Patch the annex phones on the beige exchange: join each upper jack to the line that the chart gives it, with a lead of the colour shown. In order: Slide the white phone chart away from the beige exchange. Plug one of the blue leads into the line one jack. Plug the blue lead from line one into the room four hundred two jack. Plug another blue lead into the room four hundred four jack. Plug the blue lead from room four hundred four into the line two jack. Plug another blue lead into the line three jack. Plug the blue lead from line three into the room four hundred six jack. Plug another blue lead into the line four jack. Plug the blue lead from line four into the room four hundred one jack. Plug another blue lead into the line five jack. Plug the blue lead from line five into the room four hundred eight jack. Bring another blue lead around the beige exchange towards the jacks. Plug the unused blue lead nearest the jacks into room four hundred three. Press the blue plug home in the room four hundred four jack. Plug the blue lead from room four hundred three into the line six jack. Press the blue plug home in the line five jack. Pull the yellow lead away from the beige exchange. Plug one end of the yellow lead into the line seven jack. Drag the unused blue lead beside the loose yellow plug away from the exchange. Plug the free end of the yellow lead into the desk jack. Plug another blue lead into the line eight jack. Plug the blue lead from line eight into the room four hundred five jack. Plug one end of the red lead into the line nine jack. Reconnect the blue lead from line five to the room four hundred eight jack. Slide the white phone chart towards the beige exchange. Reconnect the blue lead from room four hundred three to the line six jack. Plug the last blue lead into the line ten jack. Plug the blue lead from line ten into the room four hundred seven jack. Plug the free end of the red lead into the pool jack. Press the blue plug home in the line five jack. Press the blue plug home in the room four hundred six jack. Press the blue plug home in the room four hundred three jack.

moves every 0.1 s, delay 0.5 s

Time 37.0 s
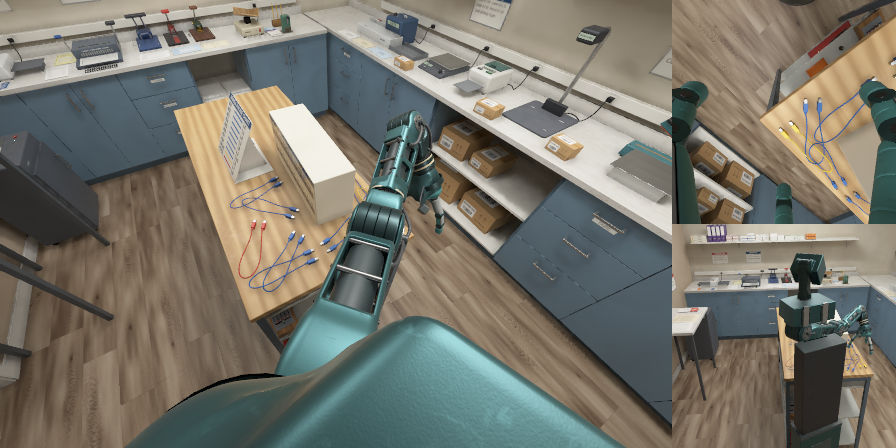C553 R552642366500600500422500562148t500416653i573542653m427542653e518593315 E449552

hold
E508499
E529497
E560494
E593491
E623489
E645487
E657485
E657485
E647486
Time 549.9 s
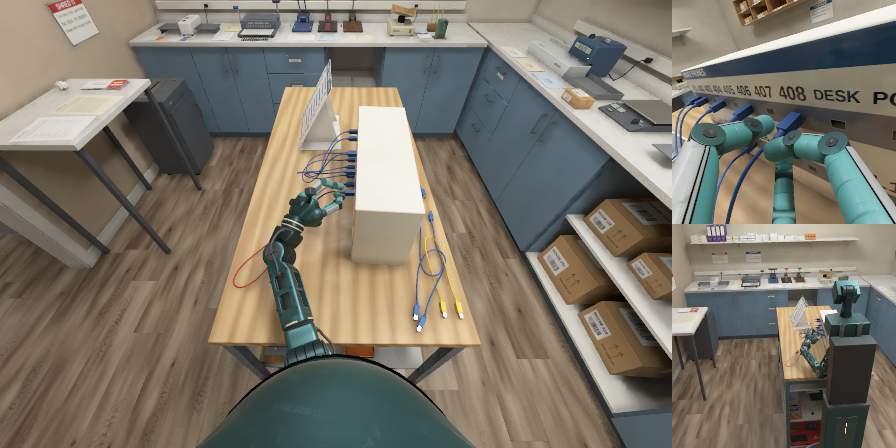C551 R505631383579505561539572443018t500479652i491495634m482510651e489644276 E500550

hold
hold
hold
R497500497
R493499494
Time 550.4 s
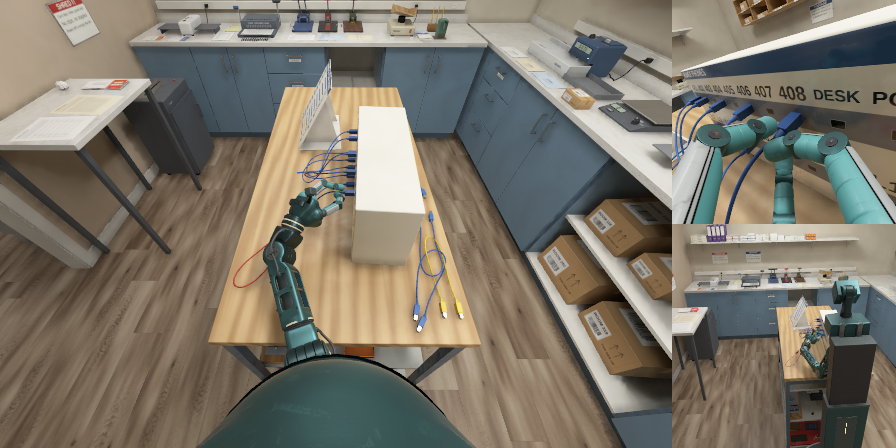C551 R505631383579505561539572443020t500484652i491495634m476514652e489644276 E500550

R491498491
R490496488
R488492484
R486488481
R485480479
R486475479
R491482487
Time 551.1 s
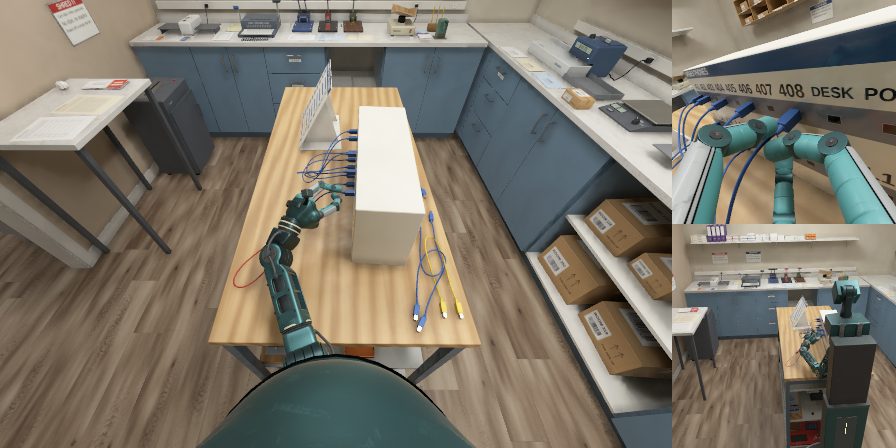C551 R502630381579505561539572443020t500484652i491495634m476514652e489645274 E500550

hold
R500499500
hold
hold
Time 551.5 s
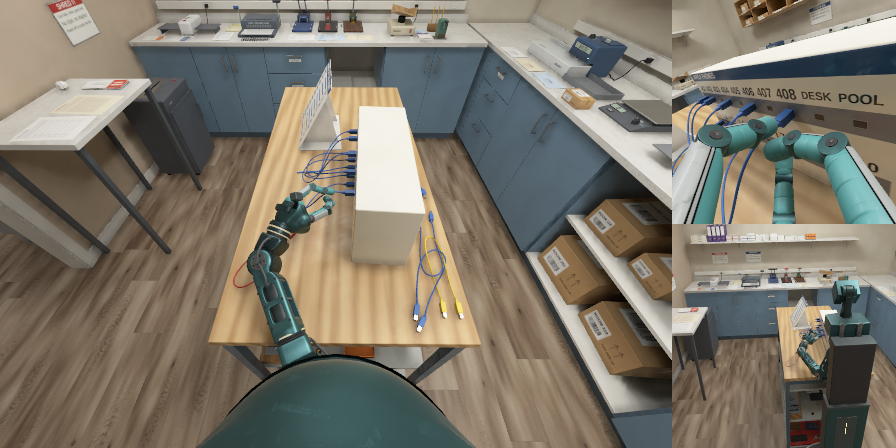C551 R497625373579505561539572443020t500484652i491495634m476514652e488647270 E500550

R500496500e500495500
R500488500e500488500
R500480500e500481501
R500474500e499478501
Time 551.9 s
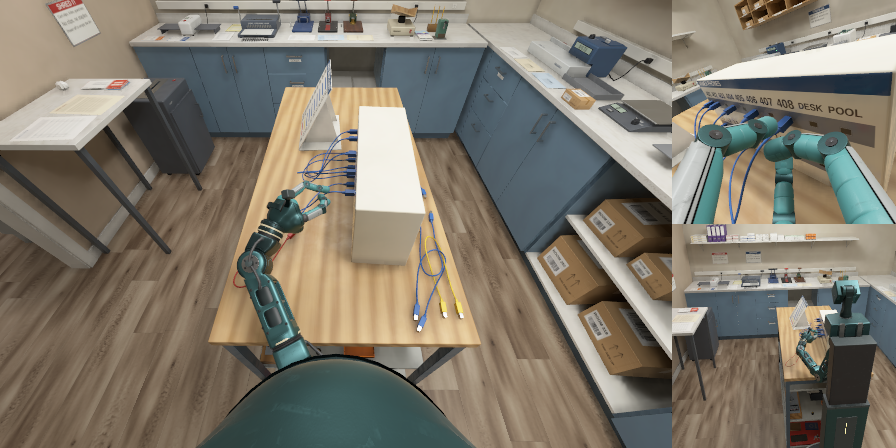C551 R495621370579506561539572443020t500484652i491495634m476514652e487647269 E500550

R500473500e499477501
R500475500e500477501
R500478500e500478500
R500479500e500478500
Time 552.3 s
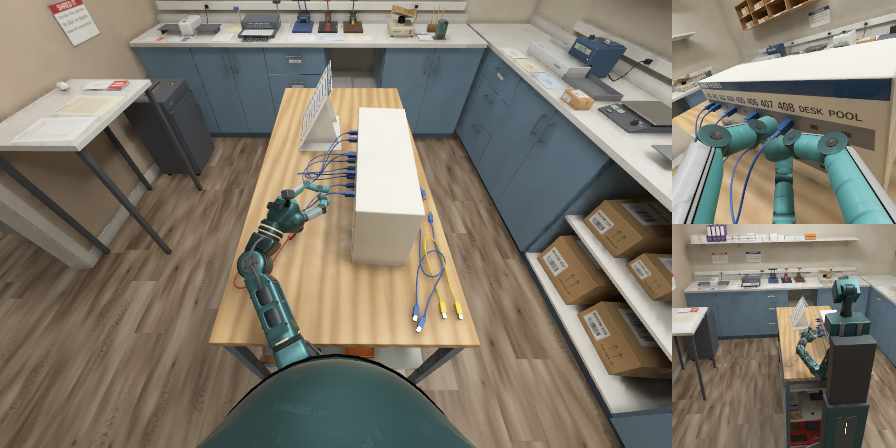C551 R495621370579505561539572443020t500484652i491495634m476514652e487647269 E500550

R500479500e500478500
R500482500e500478499
R500489500e501483499
hold
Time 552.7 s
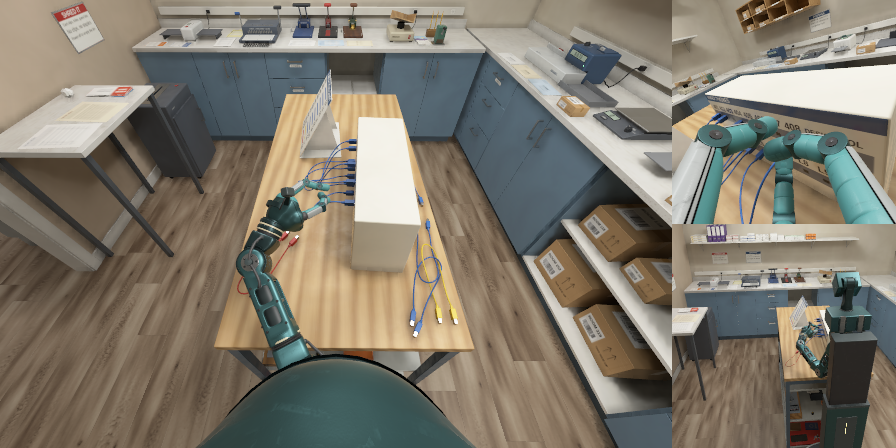C551 R495619370579505561539572443020t500484652i491495634m476514652e487647269 E500550

hold
hold
hold
hold
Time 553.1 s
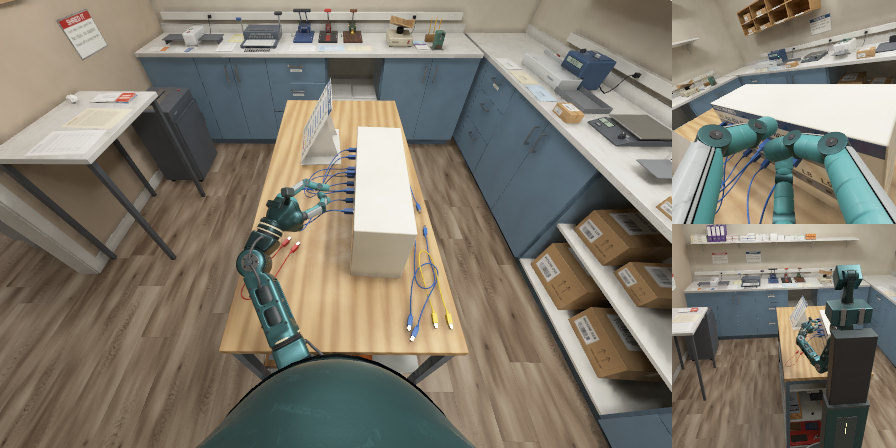C551 R495620370579505561539572443020t500484652i491495634m476514652e487647269 E500550

Ri511507511m507496500
Ri516509513
Ri516509512
Ri515509508
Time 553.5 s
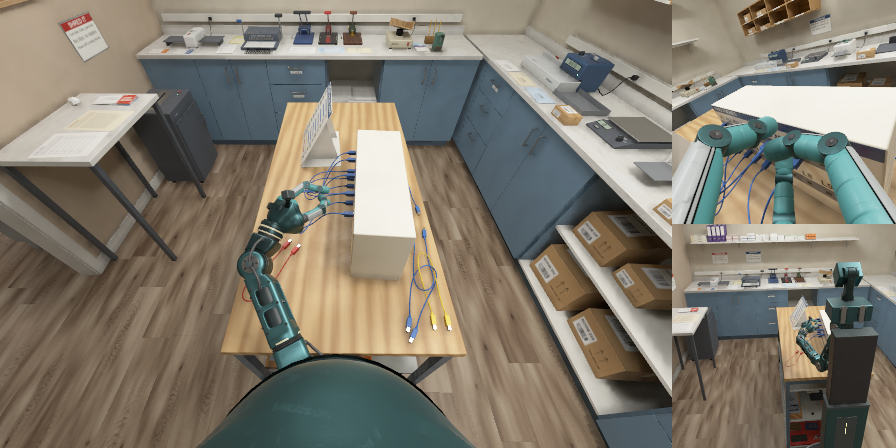C551 R495621370579505561539572443020t500484652i491495634m476514652e487647269 E500550

Ri515508506
Ri514508504
Ri513507503
Ri508505501
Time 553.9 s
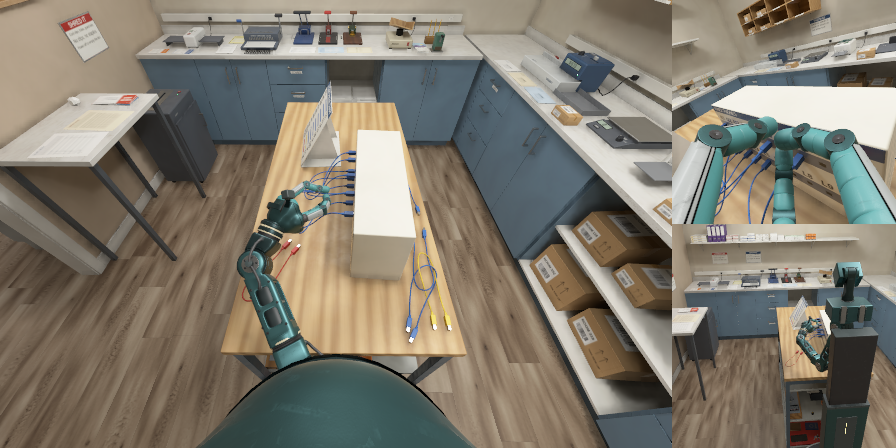C551 R495621370579505561539572443010t500484652i502501644m482511653e487647269 E500550

hold
hold
hold
R503499499501501503500
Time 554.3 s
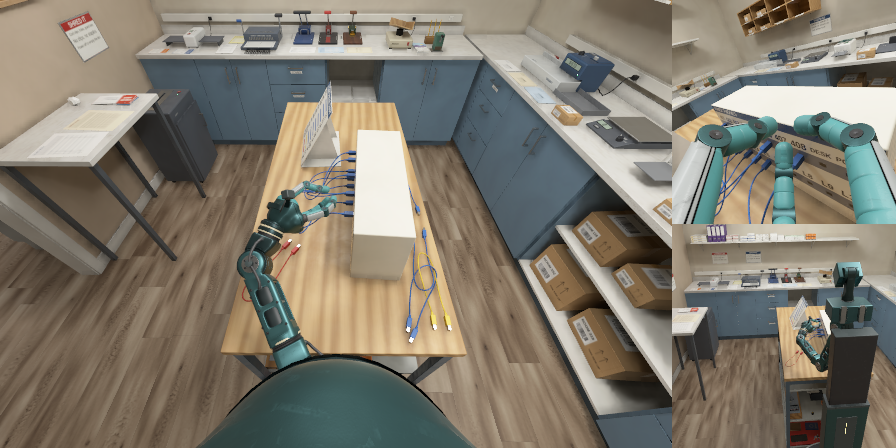C551 R495621370579505561539572443022t500484653i519511652m483510652e487647269 E500550

R507498499503502507500
R512497499506502511500
R514497498508503514500
R515497498508504515500
R514497499509504516500
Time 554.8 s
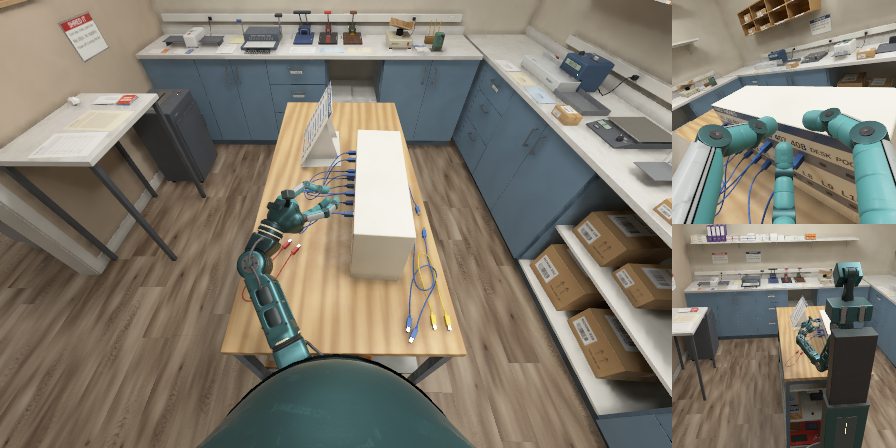C551 R495621370579506561539572443027t500484653i525515652m483510652e487647269 E500550

R514497499509503515500
R513497499509503515500
R513497499510504515500
R513497499510504515500
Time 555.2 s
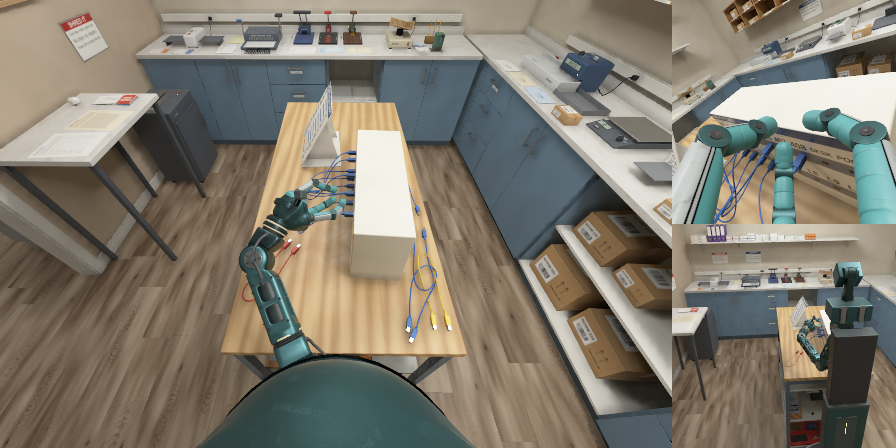C551 R500620369580514559524582448027t500484653i525515652m483510652e487646270 E500550

R512497499510503514500
R512497499510503514500
R511497499511503514500
R511497499511504514500
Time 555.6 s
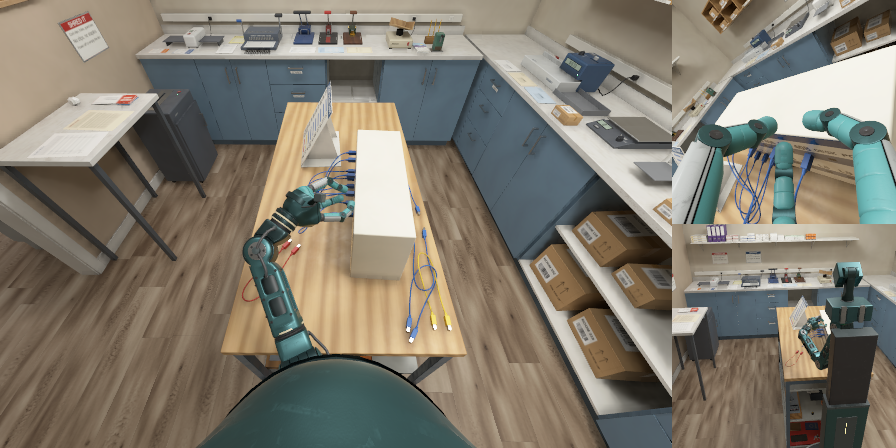C551 R505619369578524558502591459027t500484653i525515652m483510652e487646272 E500550

R511497500511504514500
R511497501511503513500
R510496501511503513500
R510496501511503513500
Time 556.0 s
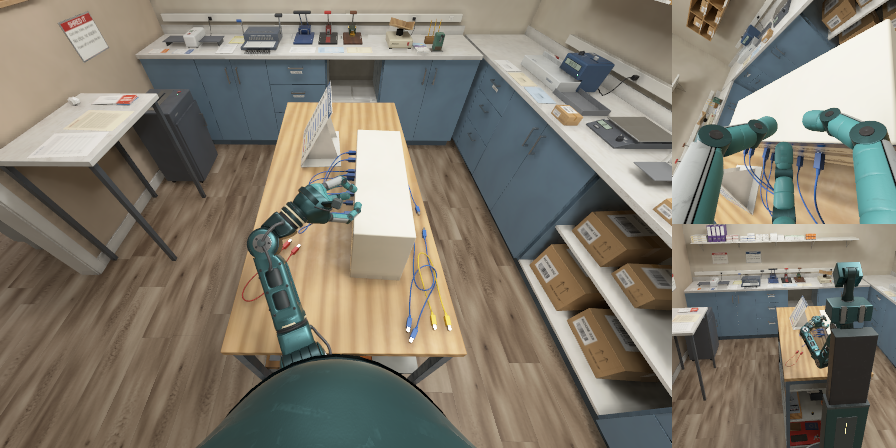C551 R510618369575532558481594473027t500484653i525515652m483510652e488645275 E500550

R510496501512503513500
R510497501512504513500
R510496501512504513500
R510496501512503513500
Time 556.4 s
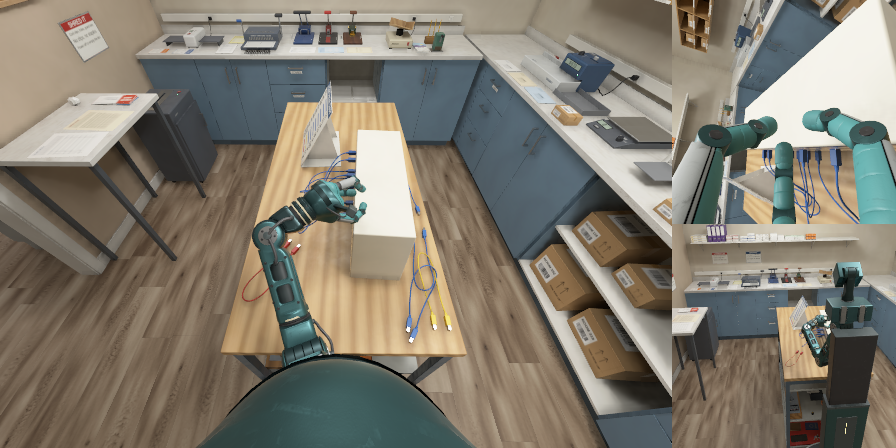C551 R515617369570537561462592489027t500484653i525515652m483510652e488644277 E500550

R510496502512503512500
R510496502512504512500
R510495502513504512500
R509495502513503512500
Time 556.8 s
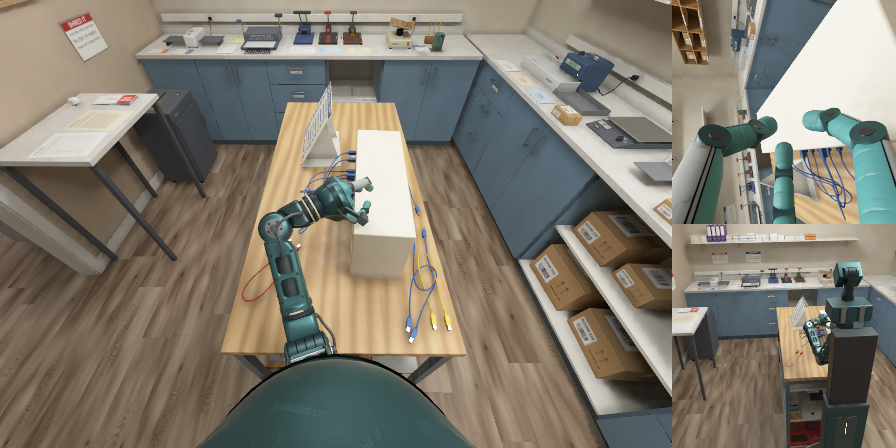C551 R519616369566540564445583506027t500484653i525515652m483510652e489642280 E500550

R510496502513503512500
R510496502513504512500
R510496503512504512500
R511495503512504512500
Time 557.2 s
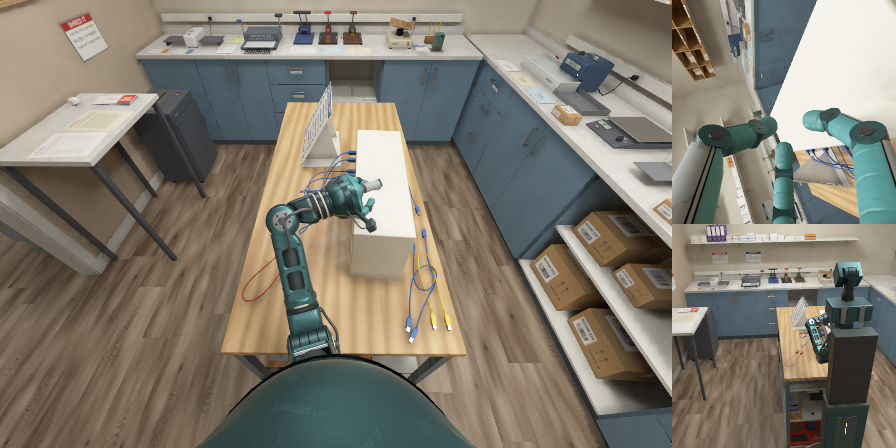C551 R523614370562540568431569522027t500484653i525515652m483510652e490641283 E500550

R511495503513504512500
R511496503513504511500
R512496503513504511500
R513496503513504511500
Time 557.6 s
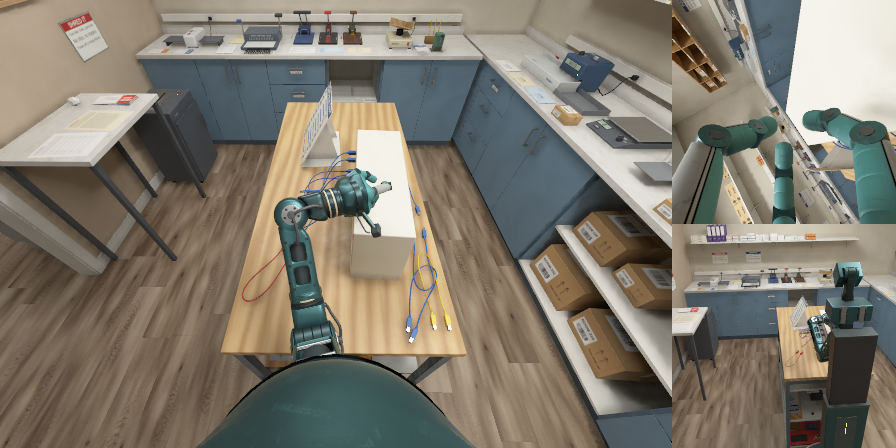C551 R527612371559537572422550537027t500484653i525515652m483510652e491640285 E500550

R513495502513505511500
R513496502513505511500
R513496502513505511500
R513495502513505511500
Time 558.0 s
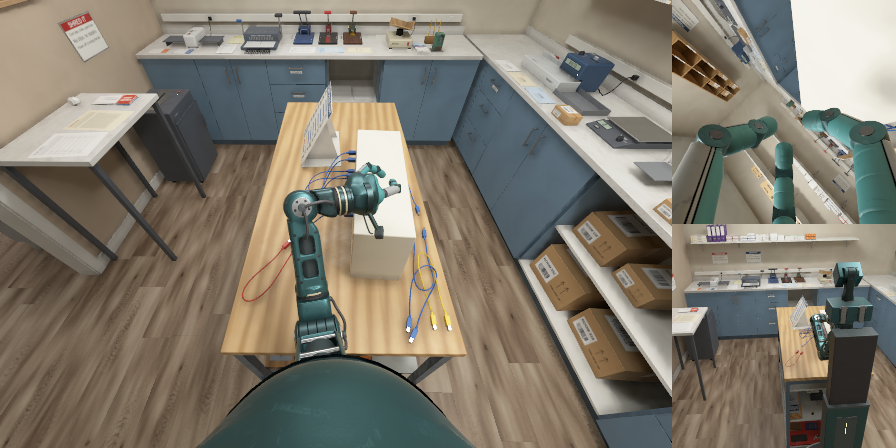C551 R531610373557533575418529549027t500484653i525515652m483510652e493639288 E500550

R514495502513505511500
R514496503513505511500
R515497503513505511500
R516497502513505511500
